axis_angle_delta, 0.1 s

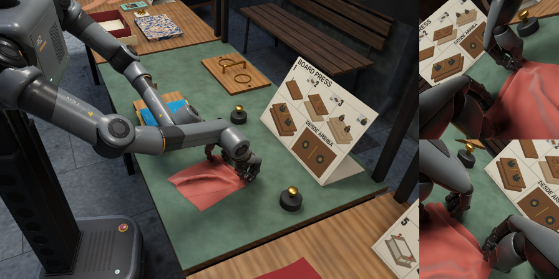R 681 -128 21, -12 -10 -99, 75 65 -16, 0, tips 16 44 121, 24 56 124, 6 56 124, -13 52 121. L 607 -27 17, 1 0 -100, -99 -14 -1, 33, tips 17 -22 123, 26 -71 125, 6 -71 124, -15 -71 121. Base. Camera 510 -953 899, 5 76 -65, 100 -8 -1

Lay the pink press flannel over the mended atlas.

right position: 0.1 0.0 0.0; thumb: 0.6 2.7 -1.5; index: -0.2 -1.9 -0.9; middle: 0.0 -0.8 -0.4; ring: 0.0 0.1 0.0
left position: -0.1 0.0 -0.2; rotation: 0.31 -0.89 -0.34 0.1; gripper: 2.6; thumb: 0.0 -0.7 -0.1; index: 0.0 0.4 -0.1; middle: 0.0 0.2 -0.1; ring: 0.1 0.6 0.0
base: 0.0 0.0 0.0
